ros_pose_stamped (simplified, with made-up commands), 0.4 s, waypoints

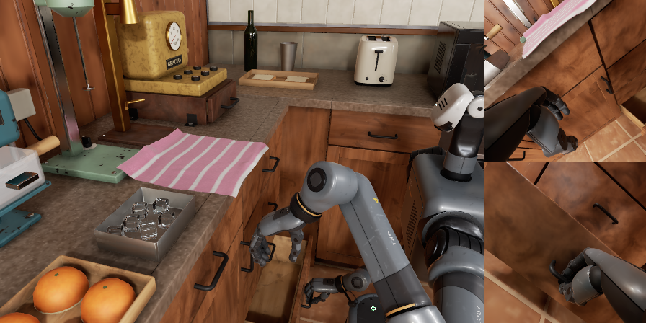R 370 -168 165, 36 0 -93, 93 0 36, 0, tips 17 45 121, 24 56 124, 6 52 124, -13 57 121. L 430 292 781, -8 0 -100, -100 0 8, 42, tips 17 -18 124, 26 -76 124, 6 -76 125, -15 -76 121. Camera 328 882 1301, 27 -85 -44, -96 -29 -1
right_pose: {position: {x: 0.3704, y: -0.1685, z: 0.1647}, orientation: {x: 0.694, y: 0.697, z: 0.129, w: 0.128}}
right_gripper: {position: 0.0000}
right_thumb: {thumb_x: 0.0175, thumb_y: 0.0447, thumb_z: 0.1212}
right_index: {index_x: 0.0243, index_y: 0.0559, index_z: 0.1241}
right_middle: {middle_x: 0.0056, middle_y: 0.0517, middle_z: 0.1236}
right_ring: {ring_x: -0.0134, ring_y: 0.0566, ring_z: 0.1211}
left_pose: {position: {x: 0.4304, y: 0.2923, z: 0.7813}, orientation: {x: 0.708, y: -0.705, z: -0.029, w: 0.028}}
left_gripper: {position: 0.0419}
left_thumb: {thumb_x: 0.0168, thumb_y: -0.0177, thumb_z: 0.1238}
left_index: {index_x: 0.0262, index_y: -0.0760, index_z: 0.1244}
left_middle: {middle_x: 0.0056, middle_y: -0.0761, middle_z: 0.1246}
left_ring: {ring_x: -0.0152, ring_y: -0.0765, ring_z: 0.1210}

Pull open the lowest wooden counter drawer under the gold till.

right_pose: {position: {x: 0.3689, y: -0.1682, z: 0.1667}, orientation: {x: 0.694, y: 0.696, z: 0.130, w: 0.127}}
right_gripper: {position: 0.0018}
right_thumb: {thumb_x: 0.0174, thumb_y: 0.0381, thumb_z: 0.1215}
right_index: {index_x: 0.0249, index_y: 0.0612, index_z: 0.1238}
right_middle: {middle_x: 0.0056, middle_y: 0.0597, middle_z: 0.1235}
right_ring: {ring_x: -0.0141, ring_y: 0.0620, ring_z: 0.1203}
left_pose: {position: {x: 0.4300, y: 0.2925, z: 0.7814}, orientation: {x: 0.708, y: -0.705, z: -0.029, w: 0.028}}
left_gripper: {position: 0.0416}
left_thumb: {thumb_x: 0.0169, thumb_y: -0.0174, thumb_z: 0.1239}
left_index: {index_x: 0.0262, index_y: -0.0753, index_z: 0.1249}
left_middle: {middle_x: 0.0056, middle_y: -0.0762, middle_z: 0.1239}
left_ring: {ring_x: -0.0157, ring_y: -0.0772, ring_z: 0.1210}
